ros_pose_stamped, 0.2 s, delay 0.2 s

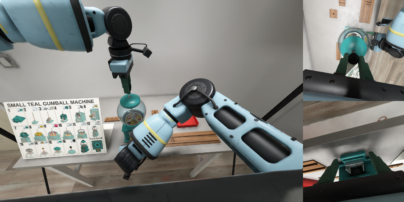R 365 63 25, 57 0 -82, 1 100 0, 79. L 463 63 339, 0 0 -100, -99 12 0, 26. Base. Camera 115 -7 575, 74 -6 -67, -8 -100 0
right_pose: {position: {x: 0.3652, y: 0.0634, z: 0.0246}, orientation: {x: 0.003, y: 0.954, z: 0.000, w: 0.300}}
right_gripper: {position: 0.0786}
left_pose: {position: {x: 0.4635, y: 0.0629, z: 0.3389}, orientation: {x: 0.664, y: -0.748, z: -0.002, w: 0.000}}
left_gripper: {position: 0.0264}
base: {forward: 0.0000, left: 0.0000, turn_left: 0.000}

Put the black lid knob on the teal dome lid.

right_pose: {position: {x: 0.3691, y: 0.0638, z: 0.0181}, orientation: {x: 0.003, y: 0.954, z: 0.000, w: 0.300}}
right_gripper: {position: 0.0886}
left_pose: {position: {x: 0.4636, y: 0.0621, z: 0.3385}, orientation: {x: 0.764, y: -0.645, z: 0.001, w: -0.003}}
left_gripper: {position: 0.0143}
base: {forward: 0.0002, left: -0.0001, turn_left: 0.000}
